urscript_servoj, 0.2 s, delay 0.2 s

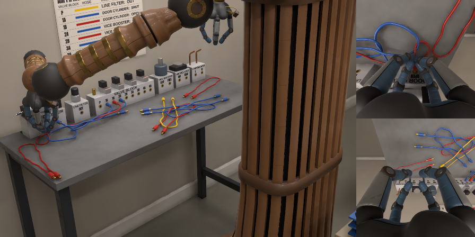R joints 70 61 -72 125 70 -115 -1, 569 -367 275, 11 1 -99, 70 71 8, 33, tips 0 -26 178, 26 0 179, 0 26 179, -26 0 179. L joints 62 65 -91 85 63 -81 -21, 731 448 52, 10 0 -99, -71 70 -7, 0, tips 0 7 179, 13 -2 181, 5 -11 175, -11 2 174. Torso joints 384. Base. Camera -835 1109 766, 69 -60 -40, -67 -74 -4
servoj([1.2187, 1.0730, -1.2489, 2.1798, 1.2144, -2.0121, -0.0238]) # right
rq_move(212) # right
set_thumb([0.000, -0.026, 0.178]) # right
set_index([0.026, 0.000, 0.179]) # right
set_middle([0.000, 0.026, 0.179]) # right
set_ring([-0.026, 0.000, 0.179]) # right
servoj([1.0814, 1.1406, -1.5898, 1.4788, 1.1039, -1.4186, -0.3626]) # left
rq_move(255) # left
set_thumb([0.000, 0.007, 0.179]) # left
set_index([0.013, -0.002, 0.181]) # left
set_middle([0.005, -0.011, 0.175]) # left
set_ring([-0.011, 0.002, 0.174]) # left
set_torso([0.384])
set_base([0.000, 0.000, 0.0000])

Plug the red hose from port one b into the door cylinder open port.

servoj([1.2192, 1.0744, -1.2457, 2.1833, 1.2179, -2.0146, -0.0212]) # right
servoj([1.1257, 1.1445, -1.6160, 1.5453, 1.0978, -1.4167, -0.3348]) # left
set_thumb([0.000, -0.012, 0.166]) # left
set_index([-0.017, 0.000, 0.159]) # left
set_middle([0.000, 0.006, 0.162]) # left
set_ring([0.004, 0.000, 0.163]) # left
set_torso([0.383])
set_base([0.001, 0.000, -0.0012])
